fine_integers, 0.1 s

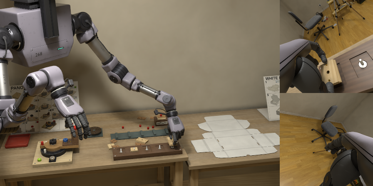R 488 -203 1242, 0 0 -100, 100 0 0, 96, tips 15 -12 123, 26 105 124, 5 106 125, -16 106 122, -40 102 103. L 483 435 890, 0 -1 -100, -85 53 -1, 28, tips 15 -18 109, 24 -78 110, 5 -45 62, -12 -43 56, -28 -40 51. Base. Camera 1451 -933 1879, -61 69 -38, 76 65 -2
48784,-20310,124243,22214,22205,26,9600,1502,-1195,12309,2592,10541,12444,500,10618,12530,-1610,10617,12174,-3972,10201,10319,48293,43497,89011,15184,-27475,180,2790,1534,-1830,10895,2372,-7778,11000,500,-4463,6235,-1175,-4258,5594,-2765,-3976,5147,0,0,0

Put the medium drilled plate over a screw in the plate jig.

48797,-20320,124256,22212,22205,26,9600,1500,-1193,12310,2592,10539,12445,500,10616,12531,-1610,10615,12175,-3972,10200,10320,48292,43497,88611,15174,-27474,184,1249,1642,-2769,10680,2272,-6827,10701,500,-4413,6305,-1164,-4262,5586,-2732,-3936,5173,-4,-6,-1
